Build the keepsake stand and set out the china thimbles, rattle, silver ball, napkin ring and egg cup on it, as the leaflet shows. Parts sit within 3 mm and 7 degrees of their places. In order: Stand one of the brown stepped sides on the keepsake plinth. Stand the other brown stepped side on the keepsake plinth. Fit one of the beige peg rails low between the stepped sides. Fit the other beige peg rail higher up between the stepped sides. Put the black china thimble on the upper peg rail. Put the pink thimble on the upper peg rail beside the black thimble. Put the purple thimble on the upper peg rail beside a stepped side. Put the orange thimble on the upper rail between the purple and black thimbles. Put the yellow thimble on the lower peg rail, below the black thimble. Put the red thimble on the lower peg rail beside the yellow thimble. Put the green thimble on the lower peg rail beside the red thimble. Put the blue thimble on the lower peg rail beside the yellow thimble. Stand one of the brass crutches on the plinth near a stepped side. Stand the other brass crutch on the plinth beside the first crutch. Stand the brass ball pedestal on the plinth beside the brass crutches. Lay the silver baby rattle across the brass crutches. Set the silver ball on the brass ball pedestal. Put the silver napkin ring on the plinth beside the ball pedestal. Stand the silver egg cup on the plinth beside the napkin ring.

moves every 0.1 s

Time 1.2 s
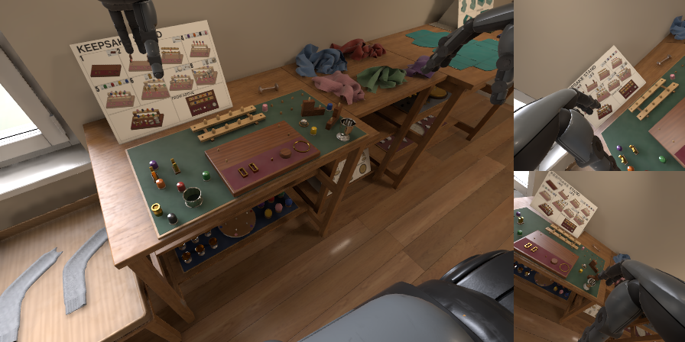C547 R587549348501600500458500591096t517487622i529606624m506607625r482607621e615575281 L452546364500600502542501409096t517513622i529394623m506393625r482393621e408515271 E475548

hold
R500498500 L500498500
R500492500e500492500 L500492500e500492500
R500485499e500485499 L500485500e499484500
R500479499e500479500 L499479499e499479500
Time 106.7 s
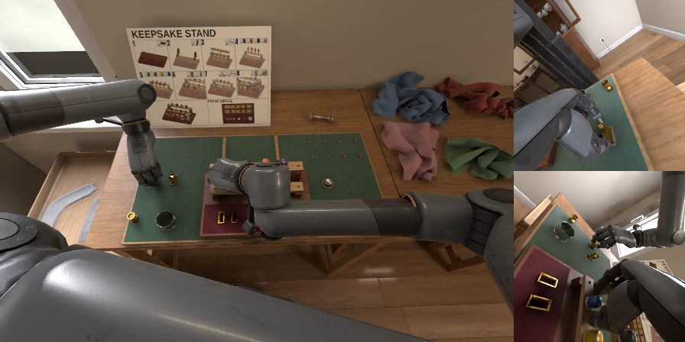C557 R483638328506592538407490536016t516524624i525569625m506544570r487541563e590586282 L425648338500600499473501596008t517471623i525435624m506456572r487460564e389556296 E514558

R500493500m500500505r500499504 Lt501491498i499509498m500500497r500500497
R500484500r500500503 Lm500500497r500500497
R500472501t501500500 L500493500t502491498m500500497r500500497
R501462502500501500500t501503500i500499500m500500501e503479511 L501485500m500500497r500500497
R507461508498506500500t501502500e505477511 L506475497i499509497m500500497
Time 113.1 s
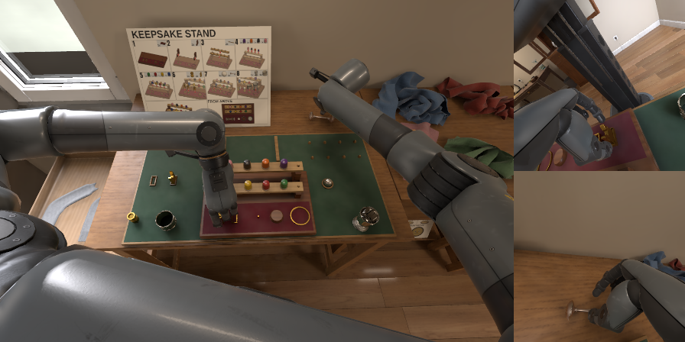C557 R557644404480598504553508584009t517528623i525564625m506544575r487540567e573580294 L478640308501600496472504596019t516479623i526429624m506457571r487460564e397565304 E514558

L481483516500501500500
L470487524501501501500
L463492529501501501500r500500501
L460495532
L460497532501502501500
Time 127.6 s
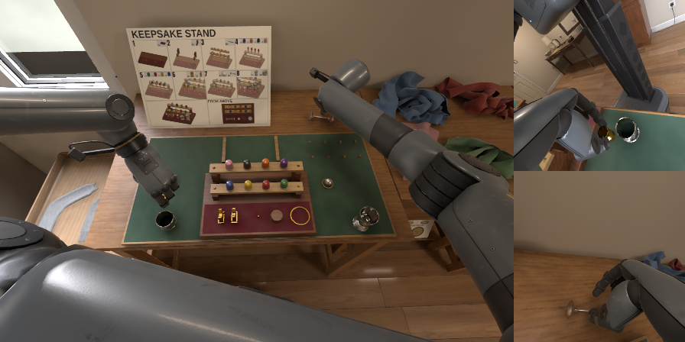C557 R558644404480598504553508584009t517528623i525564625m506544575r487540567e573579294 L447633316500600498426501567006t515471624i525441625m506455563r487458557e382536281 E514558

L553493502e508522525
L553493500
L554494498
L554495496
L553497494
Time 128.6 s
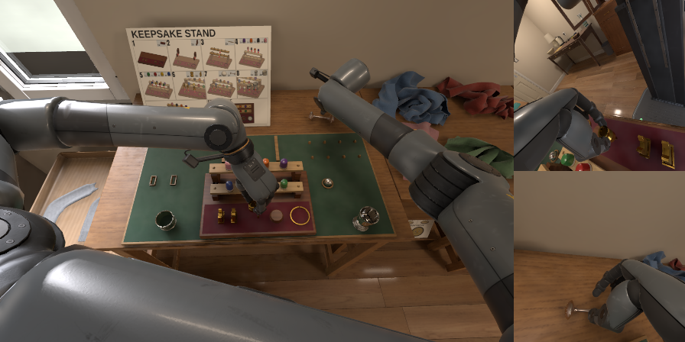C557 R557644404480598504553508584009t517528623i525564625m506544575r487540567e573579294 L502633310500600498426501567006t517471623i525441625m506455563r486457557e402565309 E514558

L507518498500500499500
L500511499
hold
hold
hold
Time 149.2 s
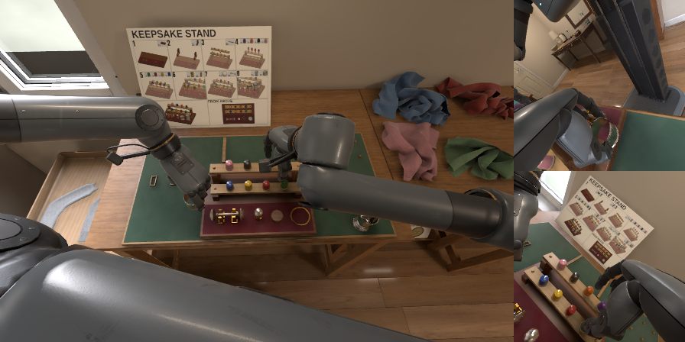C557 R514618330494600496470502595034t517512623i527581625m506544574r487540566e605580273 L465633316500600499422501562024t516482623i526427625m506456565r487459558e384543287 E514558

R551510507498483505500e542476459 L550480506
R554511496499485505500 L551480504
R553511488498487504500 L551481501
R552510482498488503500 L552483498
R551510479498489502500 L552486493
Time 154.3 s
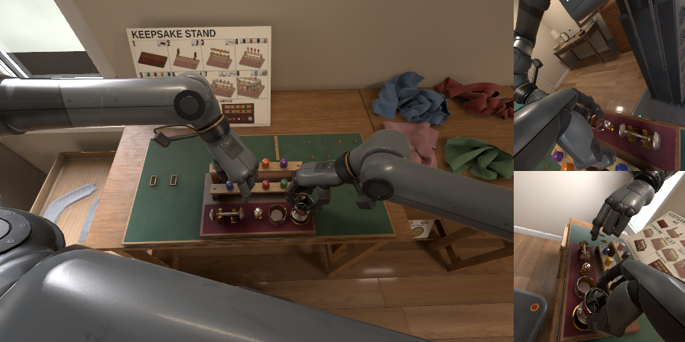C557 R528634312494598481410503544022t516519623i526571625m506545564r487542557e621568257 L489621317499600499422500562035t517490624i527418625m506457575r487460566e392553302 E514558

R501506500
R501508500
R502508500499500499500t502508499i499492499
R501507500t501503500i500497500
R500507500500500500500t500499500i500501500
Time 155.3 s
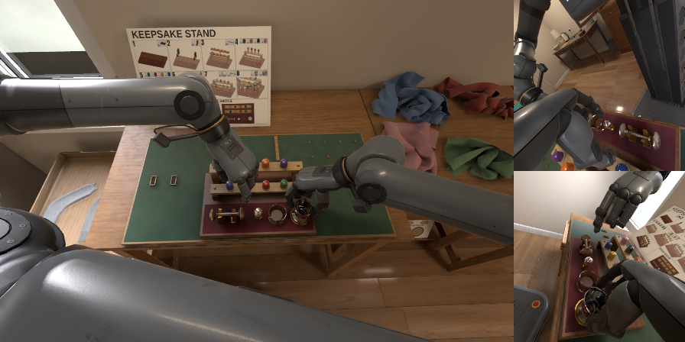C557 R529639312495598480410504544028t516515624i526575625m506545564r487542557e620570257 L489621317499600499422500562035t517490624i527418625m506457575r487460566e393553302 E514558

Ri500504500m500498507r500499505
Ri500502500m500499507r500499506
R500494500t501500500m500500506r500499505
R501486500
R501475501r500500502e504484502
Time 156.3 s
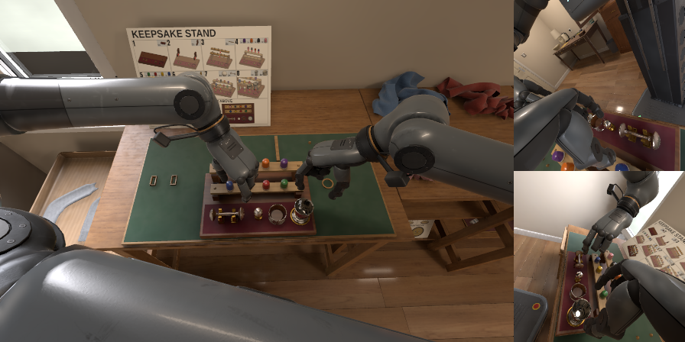C557 R535614313495598481410504544032t517513624i527580625m506544575r487540566e625555254 L489621317499600499422500562035t517490624i527418625m506457575r487460566e393553302 E514558

R544477504
R548487505
R549494504
R549498502
R546501499
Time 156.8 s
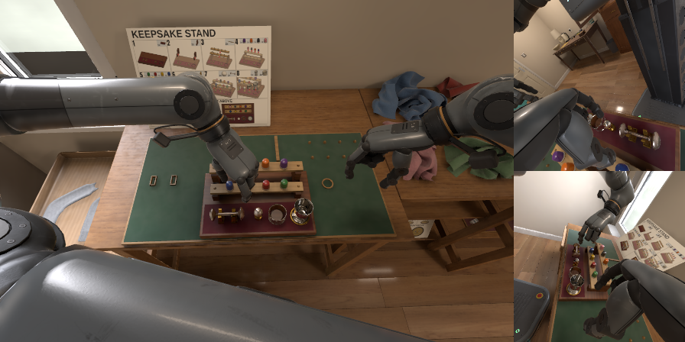C557 R560607315495598480410504544032t517513624i527580625m506544575r487540566e628545240 L489621317499600499422500562035t517490624i527418625m506457575r487460566e392553302 E514558

R541502497
R530504498e500491491
R519506499
R509504500
hold
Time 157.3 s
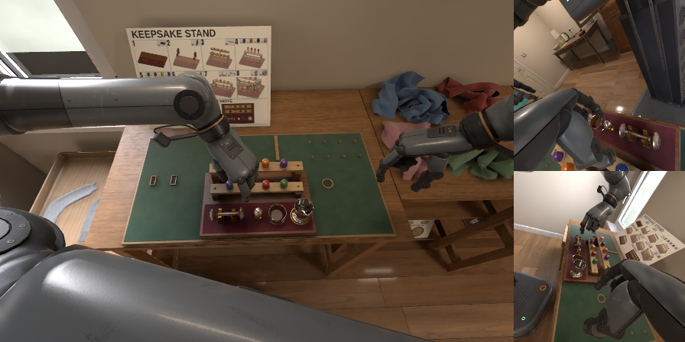C557 R574609314495598480410504544032t517513624i527580625m506544575r487540566e628541235 L489621317499600499422500562035t517490624i527418625m506457575r487460566e392553302 E514558

R500500499
hold
hold
L494498500
L486495499
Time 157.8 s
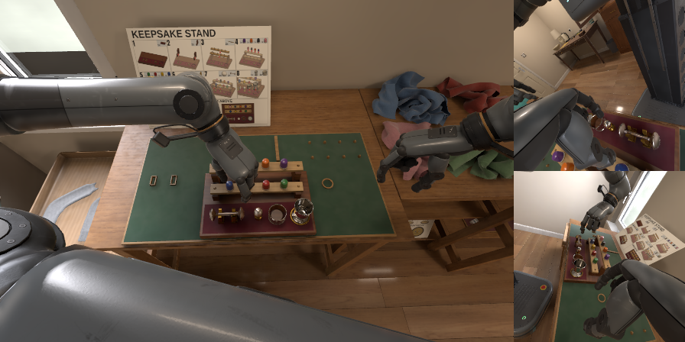C557 R574609314495598480410504544032t517513624i527580625m506544575r487540566e628541235 L488621317499600499422500562035t517490624i527418625m506457575r487460566e392553301 E514558

L477491498
L469488497
L461487497
L456486497
L456485496
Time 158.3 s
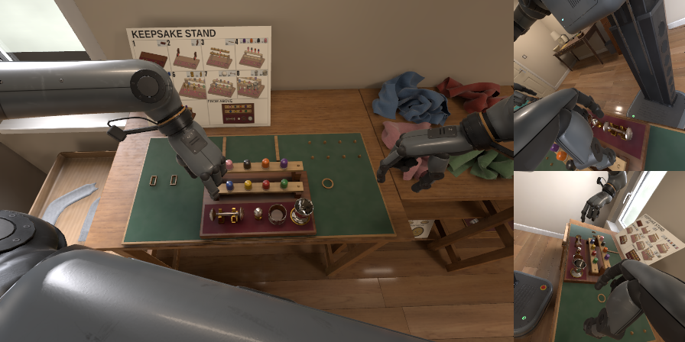C557 R574609314495598480410504544032t517513624i527580625m506544575r487540566e628541235 L471615315500600499422500562035t517490624i527418625m506457575r487460566e384538287 E514558

L456484496
L460485497
L464486497
L471489497
L479493498
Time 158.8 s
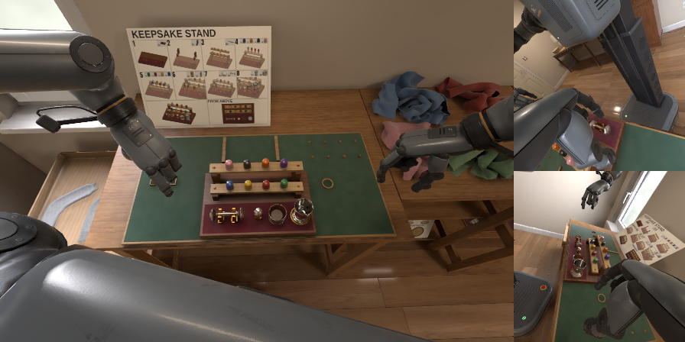C557 R574609314495598480410504544032t517513624i527580625m506544575r487540566e628541235 L450607313500600499422500562035t517490624i527418625m506457575r487460566e384519271 E514558

L488496499
hold
hold
hold
hold
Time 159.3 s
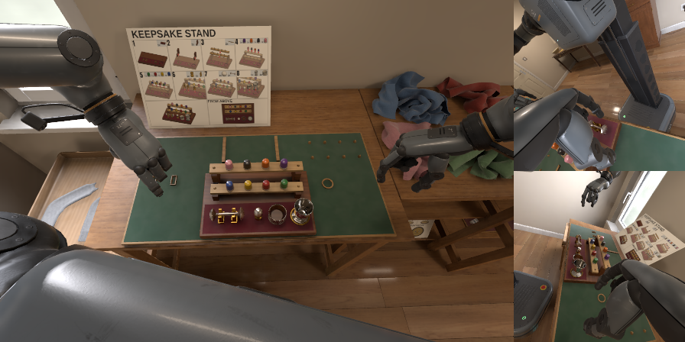C557 R574609314495598480410505544032t517513624i527580625m506544575r487540566e628541235 L447606313499600499422500562035t517490624i527418625m506457575r487460566e384517269 E514558

R500500500
hold
hold
hold
hold
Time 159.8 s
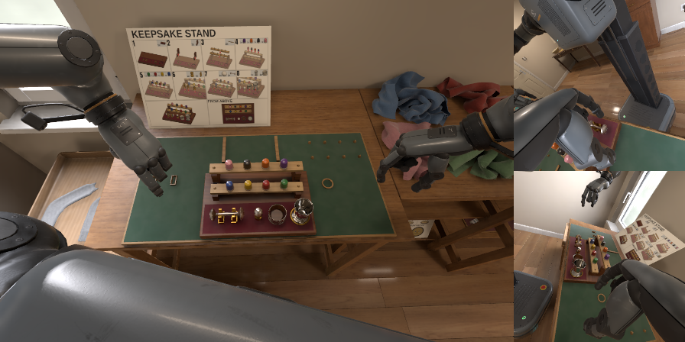C557 R574609314495598480410505544032t517513624i527580625m506544575r487540566e628541235 L447606313499600499422500562035t517490624i527418625m506457575r487460566e384517269 E514558

hold
hold
hold
hold
hold
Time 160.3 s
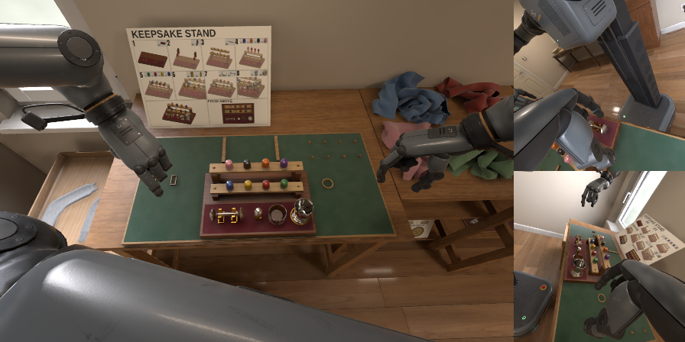C557 R574609314495598480410505544032t517513624i527580625m506544575r487540566e628541235 L447606313499600499422500562035t517490624i527418625m506457575r487460566e384517269 E514558

done
